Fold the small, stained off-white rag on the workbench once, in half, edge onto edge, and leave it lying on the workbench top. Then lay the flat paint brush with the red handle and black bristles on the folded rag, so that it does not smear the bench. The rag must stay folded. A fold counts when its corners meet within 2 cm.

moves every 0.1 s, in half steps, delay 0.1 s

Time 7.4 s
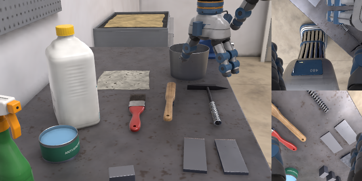C523 R540557419500600500562500421115t500428616i515570617m485570617e573458473 L568534408500600500438500579115t500572616i515429617m485429617e638446416

hold
R497500514500506500500t500505500i500494500m500494500
R490500534500514500500t500511500i500488500m500488500
R482500557500522500500t500511500i500489500m500489500
R475500577500530500500t500510499i500490499m500490499 L501498502
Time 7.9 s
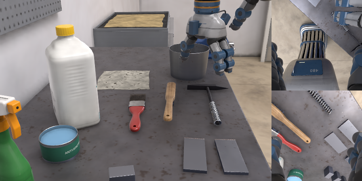C523 R538557426500600500554500416101t500437617i515560618m485560618e573457477 L568534408500600500438500579115t500572616i515429617m485429617e638446416

R472500591500536500500t500510499i500490499m500490499
R468502597500540500500t500511500i500489500m500489500
R466502599500540500500t500511500i500488500m500488500
R468500599500538500500t500512500i500488500m500488500
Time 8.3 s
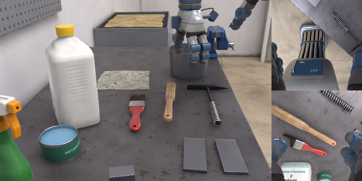C523 R531557446500600500527500404078t500449616i515549618m485549618e574454488 L569534408500600500438500579115t500572616i515429617m485429617e638446416

R468500599500540500500t500511500i500488500m500488500
R468502597500540500500t500511500i500488500m500488500
R468502597500540500500t500512500i500488500m500488500
R468502599500540500500t500510500
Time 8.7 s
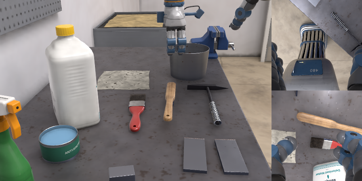C523 R523558468500600500496500400052t500461616i515536618m485536618e575453496 L569534408500600500438500579115t500572616i515429617m485429617e638446416

R466500599500538500500t500506499i500495499m500495499
R466500599502538499500i500497500m500497500
R468500597502540499500t500503499i500498499m500498499
R468502597500540500500t500509497i500493498m500493498
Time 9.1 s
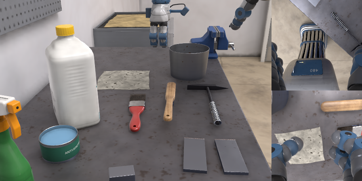C523 R516558490501600500467500406041t500468615i515531617m485531617e574455503 L569534408500600500438500579115t500572616i515429617m485429617e638446416

R468502599501540502500t500502500i500498500m500498500
R468502599501540502500t500502500i500498500m500498500
R471502594500536500500t500505499i500495499m500495499
R472502586500534500500t500500501i500499500m500499500
